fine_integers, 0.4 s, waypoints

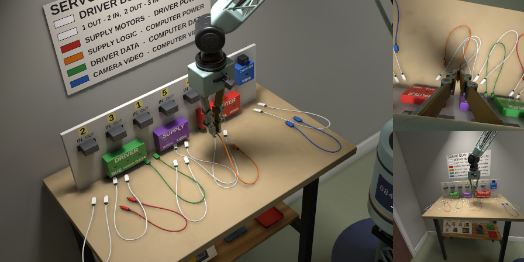R 555 -402 120, 0 -3 -100, 100 1 0, 10. Base. Camera 1314 684 1198, -41 -65 -64, -81 59 -8
55473,-40222,11983,21928,22189,-238,954,0,0,0

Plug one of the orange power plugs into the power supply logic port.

60858,-45478,10177,22015,22084,-366,0,-10,1,0
